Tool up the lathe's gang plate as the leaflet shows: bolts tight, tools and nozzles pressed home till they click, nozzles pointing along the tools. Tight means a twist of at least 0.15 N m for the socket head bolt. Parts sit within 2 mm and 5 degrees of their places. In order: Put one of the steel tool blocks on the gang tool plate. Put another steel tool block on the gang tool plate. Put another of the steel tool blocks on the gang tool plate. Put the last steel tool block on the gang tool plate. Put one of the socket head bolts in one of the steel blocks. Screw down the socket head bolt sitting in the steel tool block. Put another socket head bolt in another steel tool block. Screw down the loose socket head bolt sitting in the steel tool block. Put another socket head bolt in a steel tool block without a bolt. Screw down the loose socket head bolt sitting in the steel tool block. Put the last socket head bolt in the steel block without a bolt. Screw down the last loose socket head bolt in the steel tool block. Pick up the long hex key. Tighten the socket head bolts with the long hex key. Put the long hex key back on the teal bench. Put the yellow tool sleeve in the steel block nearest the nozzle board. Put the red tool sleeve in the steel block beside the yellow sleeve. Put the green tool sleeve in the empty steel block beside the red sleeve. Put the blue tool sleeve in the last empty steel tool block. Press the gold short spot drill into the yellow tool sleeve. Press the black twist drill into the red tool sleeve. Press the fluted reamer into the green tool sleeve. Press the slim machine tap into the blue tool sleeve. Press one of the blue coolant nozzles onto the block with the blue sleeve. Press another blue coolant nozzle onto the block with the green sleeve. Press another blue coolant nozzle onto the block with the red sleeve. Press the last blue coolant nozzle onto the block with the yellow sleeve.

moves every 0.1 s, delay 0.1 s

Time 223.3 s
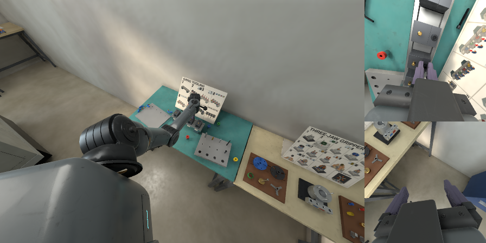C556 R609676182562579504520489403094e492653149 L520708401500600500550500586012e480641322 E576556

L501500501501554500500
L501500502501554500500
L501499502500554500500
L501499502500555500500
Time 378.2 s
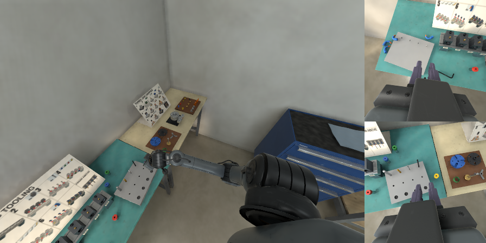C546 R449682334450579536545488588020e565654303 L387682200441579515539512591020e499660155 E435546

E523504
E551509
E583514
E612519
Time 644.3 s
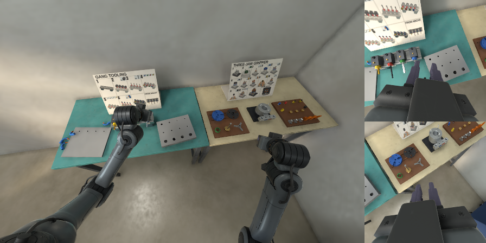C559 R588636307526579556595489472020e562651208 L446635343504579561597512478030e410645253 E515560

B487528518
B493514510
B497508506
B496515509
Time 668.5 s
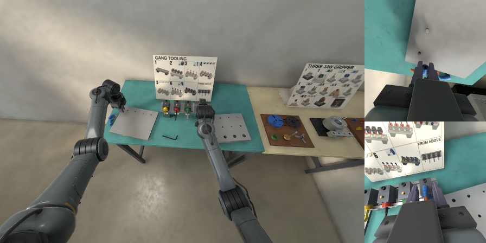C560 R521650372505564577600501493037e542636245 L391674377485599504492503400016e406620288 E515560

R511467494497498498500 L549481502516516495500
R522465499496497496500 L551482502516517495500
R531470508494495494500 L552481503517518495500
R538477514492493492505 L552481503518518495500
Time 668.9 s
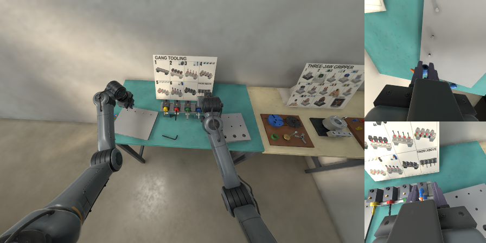C560 R528636370504567574600496498042e544634248 L412665378496595531469528409016e417632280 E515560

R540479515491491492497 L552481503518517496500
R538479513491489493500 L552481503519517497500
R531480510492489495500 L552480503520516498500e495515479
R524483506493489496507 L552479502520515499500e484513479
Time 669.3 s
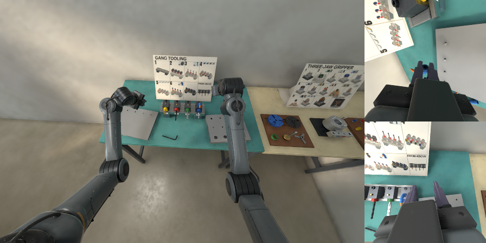C560 R545627376502576565598486514042e547624257 L435656379511583555450553431016e423640272 E515560

R520484504493489497500 L552479502521515500500e475509481
R516483503494488498500 L552479502522515500500e471505484
R512481501495486498500 L553479501522514501500e472502488
R510482499495484499500 L552479500523512502500e476499493
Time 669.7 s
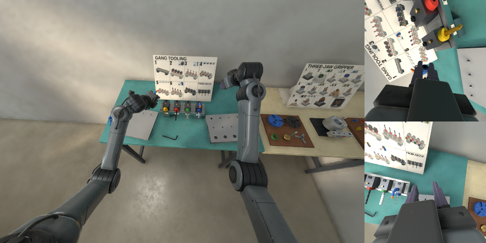C560 R553619378494582557593484533039e548613264 L458646380525562574438569464016e414644264 E515560

R506483499496485500500 L551478500523511502500e483497497
R502483498497485500500 L551478500524510502500e491497502
R499483497498484500500 L550478500525508503500e500497505
R498483497498484500500 L549479499525507504500e510498507
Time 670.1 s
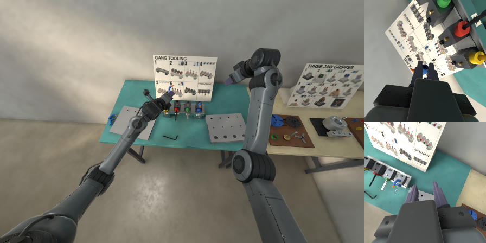C560 R555611377482585549582486556039e548602269 L481636379537535586432573500016e407643263 E515560

R496482496499484500500 L549478499525506504500e518499509
R494482495500483501500 L550477499525505504500e524499510
R491483495500483501500 L550477499525504504500e530498511
R490482495501483501500 L550477498525503504500
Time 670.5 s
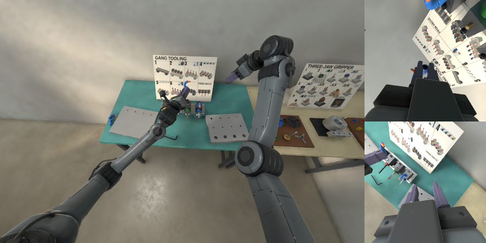C560 R553604375469585542565487575039e549593272 L504626379544503590429562532016e414642267 E515560

R489482494502483501500 L549478497525501504500
R489483494502483501500 L549478497525500504500
R488485495501484501500 L549478496525500503500
R487488496501485501500 L546478496523500503500
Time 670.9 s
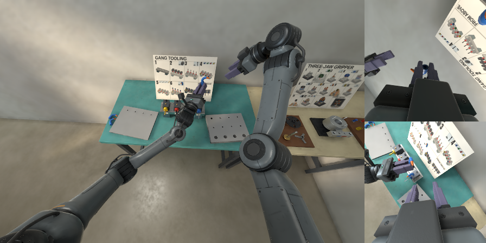C560 R548596373458584534543485589039e549584274 L526616378546472584426541554016e431639273 E515560

R488499499501490501500 L535484497518499502500
R491509503 L522490498511500501500
R493509503500499500500 L511495498506500501500
R496505501 L505498499503500501500
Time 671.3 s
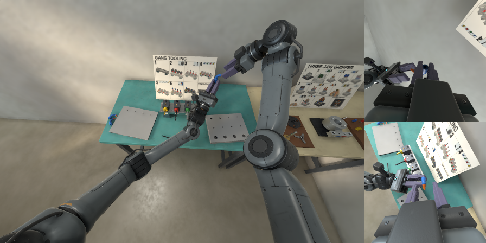C560 R543596373453583530532485593039e550579275 L539610376546454576425525561016e447634276 E515560

L503500500
R500501501 L501500500
hold
hold
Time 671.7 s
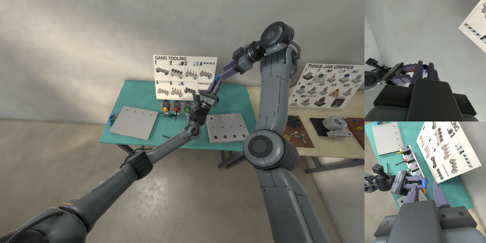C560 R542597373453583530532485594039e550579275 L540610376547453575425523562016e449633277 E515560

hold
R497504501497503502488 L500500500
R494509502495506504500
R493510503496505503500
R493510503
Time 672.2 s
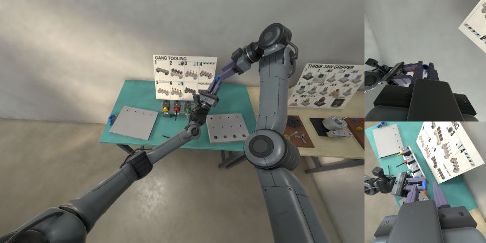C560 R541599374452583528536489593036e550579275 L540610376547453575425523562016e449633277 E515560

R495509503500501500500
R496508503
R497505502
R499502501
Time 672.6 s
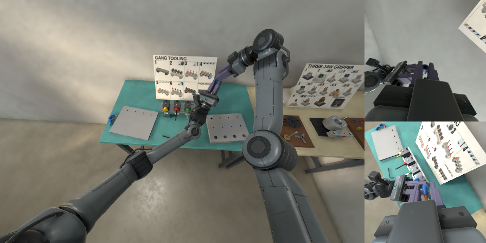C560 R538603375452583528539491592027e550580275 L540610376547453575425523562016e449633277 E515560

hold
hold
R500500500500500500473
hold
hold
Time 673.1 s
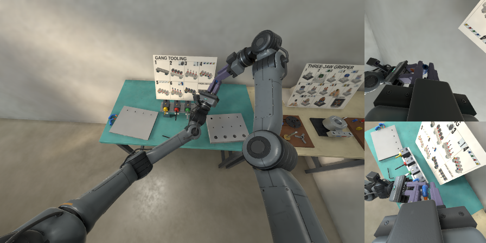C560 R538604375452583528539491592027e550580275 L540610376547453575425523562016e449633277 E515560

hold
hold
hold
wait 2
L500500499501500500518
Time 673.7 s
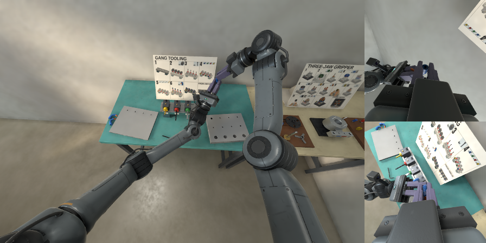C560 R538604375452583528538491592011e550580275 L540610376547453575425524562016e449633277 E515560

hold
hold
hold
hold
hold
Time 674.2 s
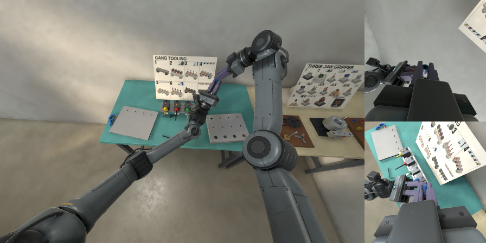C560 R538604375452583528538491592011e550580275 L540610376547453575425523562016e449632277 E515560

hold
hold
L496504495
L490510485
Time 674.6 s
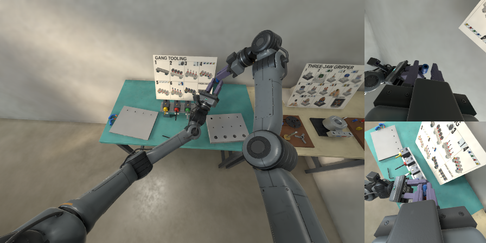C560 R538604375452583528539491592011e550580275 L540610376547452574425523562034e449633277 E515560

L479516481496500501505
L465519483490500501500
L455521489486501502500
L450520496482501502500
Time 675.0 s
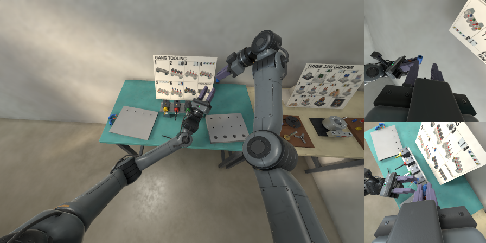C560 R538604375452583528539491592011e550580275 L528617368548461579425528559034e436639272 E515560

R502503502499504500500 L449518499480501503500
R506508505498511498500 L450518499480502503500
R508512506498515497500 L449519499480502503500
R507513507498517497500 L448519499479501503500
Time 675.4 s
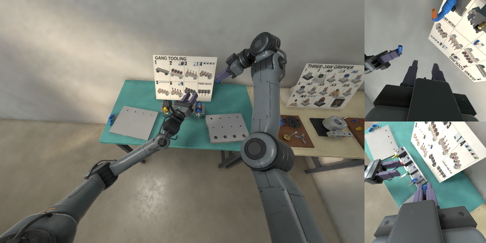C560 R540606377457584532548492587011e549582274 L506626367551488585425542550039e410642267 E515560

R507513507498518498500 L449519499479500503500e452486490
R508514507499518498500 L449519499480500503500
R507515506499518497500 L449519498480499503500
R504515506500518497500 L448519498480498503500
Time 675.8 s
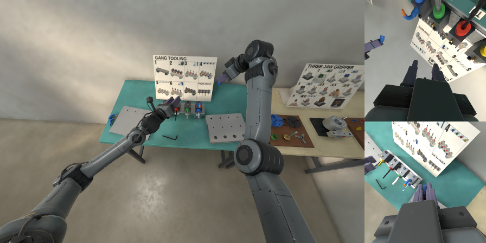C560 R543612380470587540570492571011e547590273 L483634367551518584422552535039e388635263 E515560

R503514506501517498500 L448518498480497503500
R502514505501516498500 L447519497479497504500
R498513505502515498500 L447519497479496504500
R494514504504516499500 L447519498479495504500
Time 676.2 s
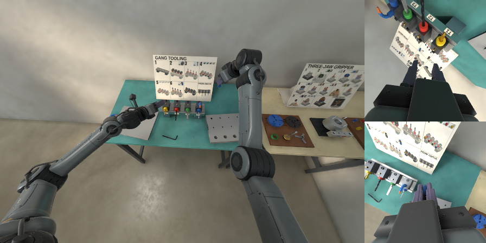C560 R544619382484587546586489550011e546598271 L459642365545545577418556515039e372623261 E515560

R489516502505517499500 L447519497479496504500
R484517501506516500500 L447518496480496504500
R481515500506514501500 L447518496480495504500
R482513499506511501500 L447518496480494505500
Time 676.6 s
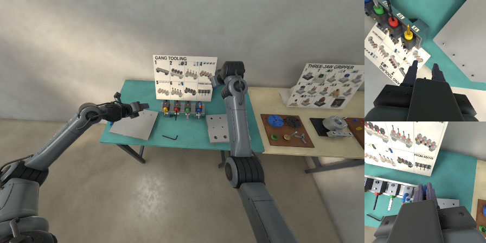C560 R539626383497583556595485527011e543608267 L435651364536569562415552492039e364612262 E515560

R478512497507509501500 L447518495481494506500
R470516494508510503500 L447518495481493507500
R462520491509511505500 L446517494481492507500
R458521488510509506500 L447516495482492507500e506486518
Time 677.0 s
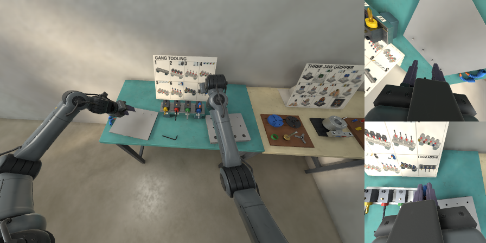C560 R527632381504576565599487509011e540617262 L411658362524587542413539469039e362605266 E515560

R456520486510507507500 L447517495482492508500e506479521
R456520485509507507500 L446517495482492509500e509477524
R465518487507505506500e495515486 L449514495483493508500e514480525
R480514493504502504500 L456512495485494507500e517481527
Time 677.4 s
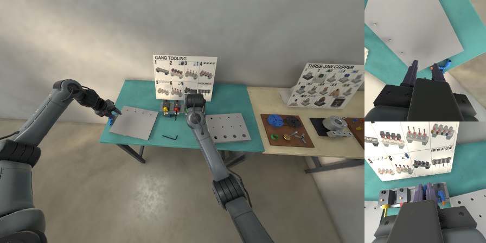C560 R507641375505567574600497496011e535627254 L387666359509598519415517451039e365596274 E515560

R493512497502501502500 L462513496487494506500e519480527
R496508499 L472513498491495505500e517485521
R497505499 L483512499495498503500e513493513
R498502499 L493510499497499502500e510500508
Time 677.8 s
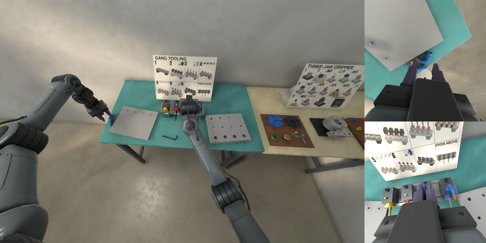C560 R503645373504564576600500495011e534630250 L372671357501600502418502442039e372589285 E515560

L497506500e505501504
R501500500501500500500 L499503501
L499501501
hold
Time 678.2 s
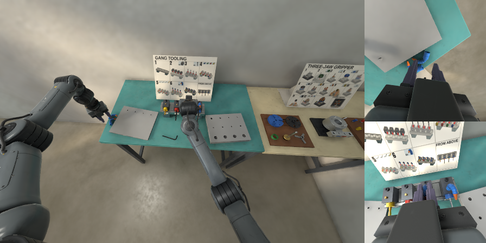C560 R503646373504564577600500495011e534630250 L370673357500600500419500442039e375588287 E515560

hold
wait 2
R500501500
R500504500499500500500
R499506500
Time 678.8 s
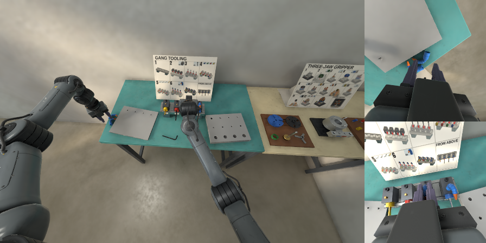C560 R503646373504564577600500495011e534631250 L371673357500600500419500442039e375588287 E515560

R499505500
R500505500
R500506500500499499500
R500506499
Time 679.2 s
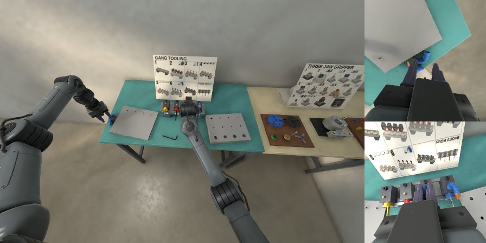C560 R503649373504565576600500495011e534631250 L371673357500600500419500442039e375588287 E515560

R500506500500500500500
R500507500
R500508500
R500510500
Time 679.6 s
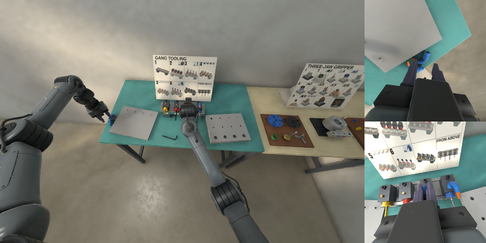C560 R503650373504564577600499495011e534631249 L371674357500600500419500442039e375588287 E515560

R500511500
R500511500
R500511500
R500500500500500500500
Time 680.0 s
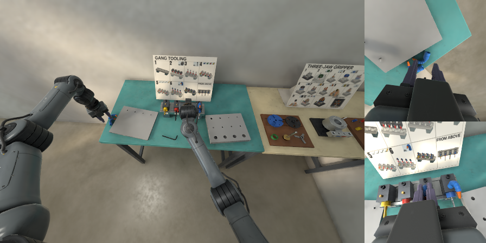C560 R503651373504564577600499495011e534632249 L371674357500600500419500442039e375589287 E515560

R500500500499500500500
hold
hold
hold
hold
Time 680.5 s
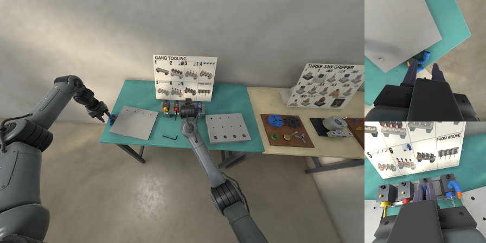C560 R503651373504564577600499495011e534632249 L371673357500600500419500442039e375588287 E515560

R500500500499500500526
hold
hold
hold
hold
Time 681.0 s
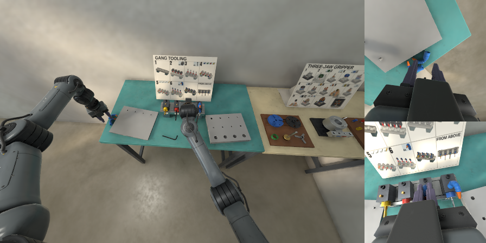C560 R503651373504565576600499495015e534631249 L371673357500600500419500442039e375588287 E515560

hold
R500499500 L500500500501500501493
R500491497 L499499501506501504500
R500481493 L499498501512502508500
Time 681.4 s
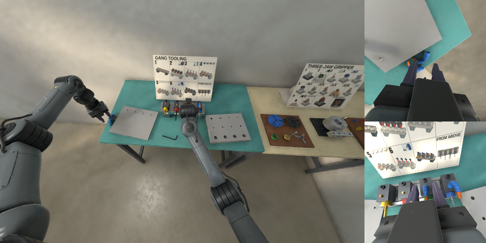C560 R503651373504565576600499495037e534631249 L371673357499600501419500442039e374588286 E515560

R501472487 L499497500517503511500
R502466481 L500495501521504513500
R505465475 L501493502524505514500
R508469470 L501493501524505514500
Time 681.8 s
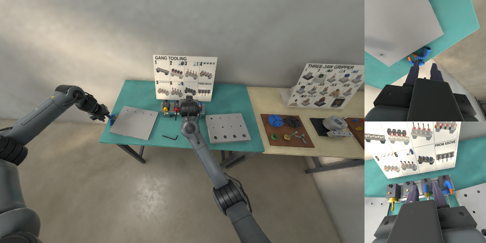C560 R504639367504565576600499495037e537632249 L370672358483595525416500446032e360587273 E515560

R508477472 L502497500519504511500
R506485480 L502503499511502507500
R504491490 L500504501506501503500
R502496496 L499502501503501501500
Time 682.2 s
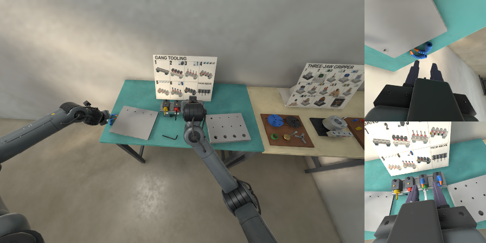C560 R507629356504565576600499495037e546634248 L371671358470581551413500450032e354585263 E515560

L499501500
hold
hold
hold
hold
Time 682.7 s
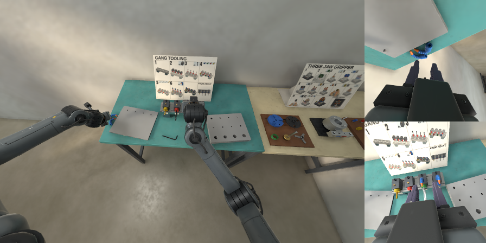C560 R507628355505565576600499495037e547634248 L370671358470579553413500451032e353585262 E515560

L500508500501500501492
L499515500
L500518499
L500516500
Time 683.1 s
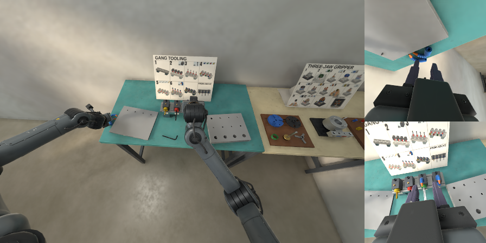C560 R507628355505565576600499495037e547634248 L370676358469578554413500451032e354586263 E515560

L500515500
L500513500
L500509500
hold
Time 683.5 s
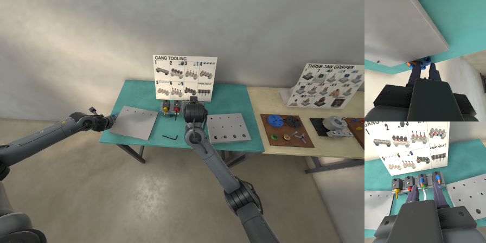C560 R507628355505565576600499495037e547634248 L370682358469578554413500451024e355589264 E515560

L500501500
L500501500500500500476
hold
hold
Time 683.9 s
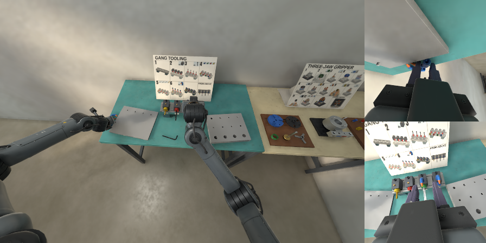C560 R507628355504565576600499495037e547634248 L370683358469578554413500451024e355589264 E515560

hold
hold
hold
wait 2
L500491500
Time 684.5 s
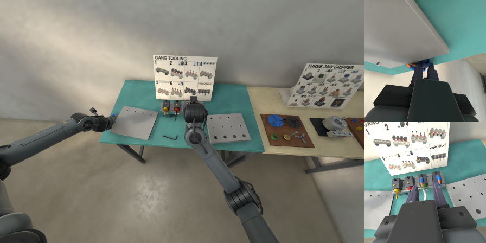C560 R507628355504565576600499495037e547634248 L370683358469578554413500451016e355589264 E515560

L502484500500501500500
L514484500500510500500
L527488499500519500500
L535493497500525500500
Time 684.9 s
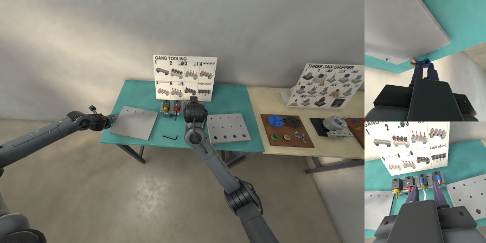C560 R507628355504565576600499495037e547634248 L375677358475578557408500460016e354587262 E515560

L537497497500527500500
L532502498500523500500
L523505498501517500500
L513509499501510499500
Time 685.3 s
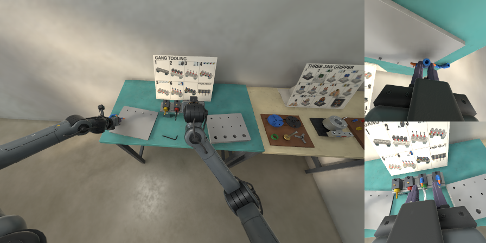C560 R507628355504565576600499495037e547634248 L389676357496578562400499495016e352585260 E515560

L504511499
L500508500
L500504500
hold
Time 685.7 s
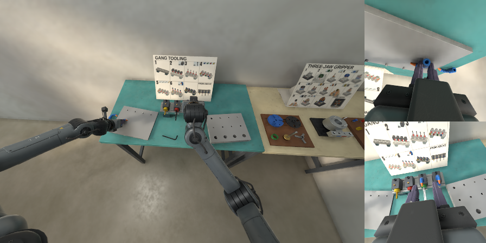C560 R507628355505565576600499495037e547634248 L391680357501578563400500501016e352586260 E515560

hold
hold
L500500500500500500515
L500500500500500500509
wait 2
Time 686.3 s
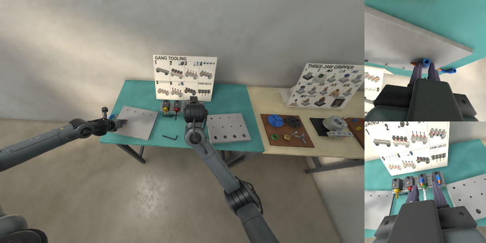C560 R507628355505565576600499495037e547634248 L391680357501578563400500501027e352586260 E515560

L500494500498500500508
L500484499496500500500
L499482496489500501500
L499490490479500501500
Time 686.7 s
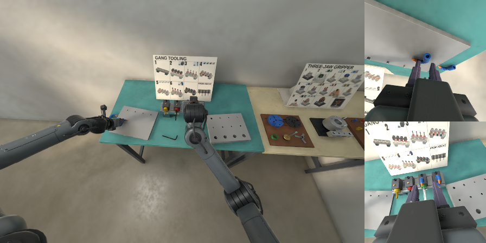C560 R507628355504565576600499495037e547634248 L391676356500581559400500501025e352585260 E515560

L500495487476500500500
L501497489480500500500
L500499493487500500500
L500499496492500500500
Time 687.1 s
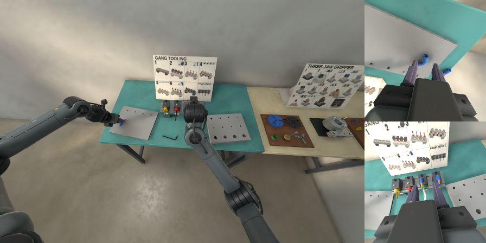C560 R507628355505565576600499495037e547634248 L391673352500595532400500501039e356586267 E515560

hold
hold
L500501499
hold
hold
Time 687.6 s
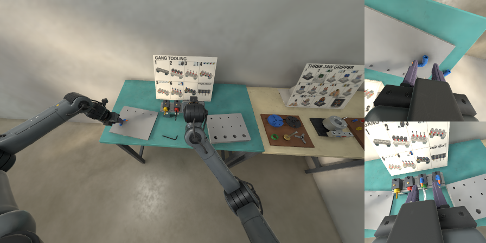C560 R507628355505565576600499495037e547634248 L391673351500596528400500501039e358586269 E515560

hold
L500508499499497500494e503501504
L500516498498495500500e505503506
L501517499
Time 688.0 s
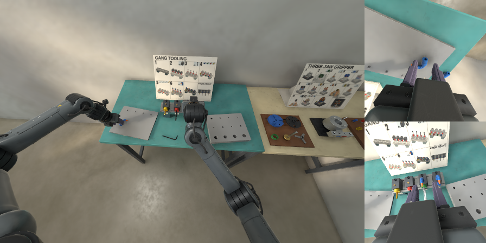C560 R507628355504565576600499495037e547634248 L391675351500596527400500499039e358587270 E515560

L501514500500499500504
L500509500
hold
L500501500
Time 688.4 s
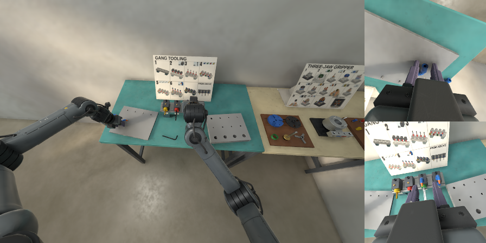C560 R507628355505565576600499495037e547634248 L391681350499597526400500496033e360589271 E515560

L500501500500500500467
hold
hold
hold
